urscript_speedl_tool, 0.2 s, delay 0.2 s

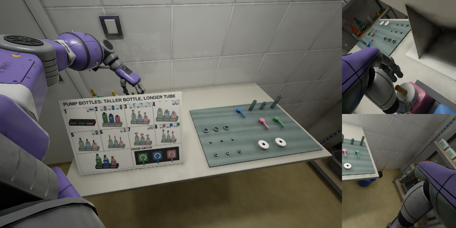R 542 149 -27, 0 100 0, 60 0 80, 96, tips 15 -12 123, 21 106 124, 4 106 125, -13 107 122. L -183 406 527, 0 100 0, -96 0 29, 49, tips 17 -15 125, 23 -79 125, 6 -78 125, -10 -40 61. Base. Head 37 46. Camera 557, 0 72 70, 100 0 0

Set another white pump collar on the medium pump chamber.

speedl(in_tool([0.000, 0.000, 0.000, 0.00, 0.00, 0.00]), a=5) # right
rq_move(0) # right
set_thumb([0.000, 0.000, 0.000]) # right
set_index([0.000, 0.000, 0.000]) # right
set_middle([0.000, 0.000, 0.000]) # right
set_ring([0.000, 0.000, 0.000]) # right
speedl(in_tool([0.000, 0.001, -0.070, 0.00, 0.00, 0.00]), a=5) # left
rq_move(127) # left
set_thumb([0.000, 0.000, 0.000]) # left
set_index([0.000, 0.000, 0.000]) # left
set_middle([0.000, 0.000, 0.000]) # left
set_ring([0.000, 0.000, 0.000]) # left
set_base([0.000, 0.000, 0.00])
set_head([0.00, 0.00])
